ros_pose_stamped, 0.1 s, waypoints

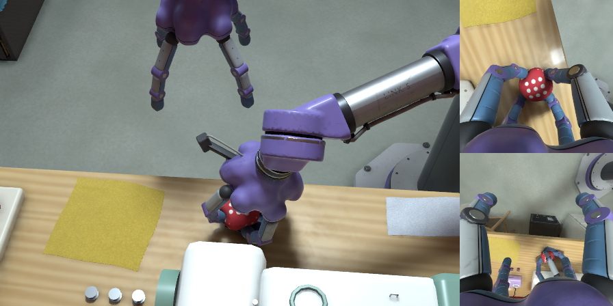R 709 -203 934, 0 0 -100, -19 98 0, 195, tips 0 -110 179, 109 0 179, 0 109 179, -109 0 179. L 780 10 795, 16 -27 -95, -25 -94 22, 53, tips 0 36 179, 38 0 180, 0 -37 180, -36 0 179. Camera 1055 424 1639, -32 -50 -80, -82 57 -3
right_pose: {position: {x: 0.7086, y: -0.2035, z: 0.9338}, orientation: {x: -0.097, y: 0.995, z: 0.000, w: 0.000}}
right_gripper: {position: 0.1954}
right_thumb: {thumb_x: 0.0000, thumb_y: -0.1096, thumb_z: 0.1789}
right_index: {index_x: 0.1094, index_y: 0.0000, index_z: 0.1790}
right_middle: {middle_x: 0.0000, middle_y: 0.1094, middle_z: 0.1790}
right_ring: {ring_x: -0.1094, ring_y: 0.0000, ring_z: 0.1790}
left_pose: {position: {x: 0.7797, y: 0.0103, z: 0.7946}, orientation: {x: 0.981, y: -0.116, z: 0.098, w: 0.124}}
left_gripper: {position: 0.0529}
left_thumb: {thumb_x: 0.0000, thumb_y: 0.0360, thumb_z: 0.1793}
left_index: {index_x: 0.0377, index_y: -0.0004, index_z: 0.1796}
left_middle: {middle_x: -0.0001, middle_y: -0.0366, middle_z: 0.1796}
left_ring: {ring_x: -0.0357, ring_y: -0.0003, ring_z: 0.1794}

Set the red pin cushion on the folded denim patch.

right_pose: {position: {x: 0.7086, y: -0.2036, z: 0.9337}, orientation: {x: -0.097, y: 0.995, z: 0.000, w: 0.000}}
left_pose: {position: {x: 0.7795, y: 0.0098, z: 0.7927}, orientation: {x: 0.981, y: -0.116, z: 0.099, w: 0.124}}
left_gripper: {position: 0.0492}
left_thumb: {thumb_x: 0.0000, thumb_y: 0.0359, thumb_z: 0.1790}
left_index: {index_x: 0.0363, index_y: 0.0000, index_z: 0.1787}
left_middle: {middle_x: 0.0000, middle_y: -0.0359, middle_z: 0.1788}
left_ring: {ring_x: -0.0356, ring_y: -0.0003, ring_z: 0.1790}
